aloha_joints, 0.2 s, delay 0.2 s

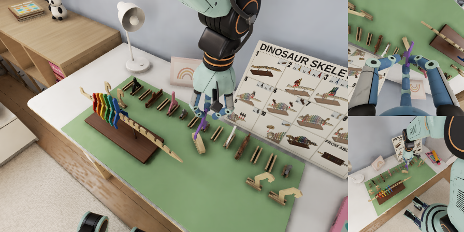R joints 30 20 100 7 51 -105, 410 -242 216, 0 -1 -100, 32 95 0, 18, tips 0 -22 146, 13 8 148, -12 7 148. Torso joints 168. Base. Camera 69 -253 600, 60 18 -78, 29 -96 0
[0.523, 0.344, 1.744, 0.120, 0.886, -1.838, 0.13, 0.000, -0.022, 0.146, 0.013, 0.008, 0.148, -0.012, 0.007, 0.148, 0.168, 0.000, 0.000, 0.000]

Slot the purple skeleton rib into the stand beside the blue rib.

[0.333, 0.202, 1.902, 0.087, 0.855, -1.632, 0.02, 0.000, -0.023, 0.146, 0.009, 0.008, 0.147, -0.009, 0.007, 0.147, 0.168, 0.000, 0.000, 0.000]
